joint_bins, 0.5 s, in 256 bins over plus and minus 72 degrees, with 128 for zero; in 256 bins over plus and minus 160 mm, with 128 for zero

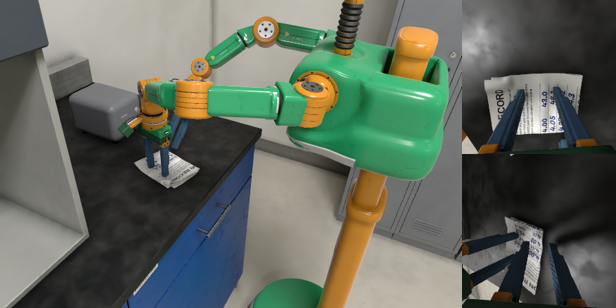R joints 103 -11 -148 54 6 33 22, 452 109 34, 11 57 -81, -17 -79 -58, 30. L joints 96 35 -114 73 101 -71 -68, 436 200 14, 1 -1 -100, 98 -22 1, 45. Torso joints 782. Camera -62 835 610, 34 -75 -57, -90 -44 4

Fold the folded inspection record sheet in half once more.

120 123 129 111 117 137 137 96 128 128 128 128 128 128 128 142 128
